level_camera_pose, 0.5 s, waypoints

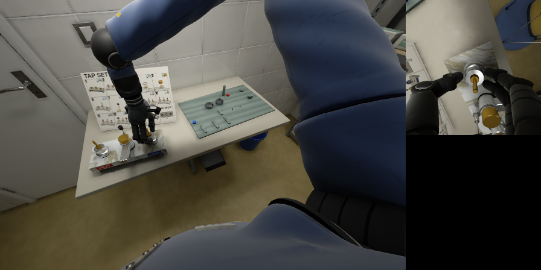R -244 484 411, -1 100 -1, -11 -1 -99, 44, tips 0 -34 177, 15 33 178, -15 32 178. Base. Camera 590, 0 77 64, 100 0 0
R439621353499600499489499401044t500500500i500500500m500500500 B500500500

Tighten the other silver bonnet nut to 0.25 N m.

R439621353499600499577500437044i500500499m500499500
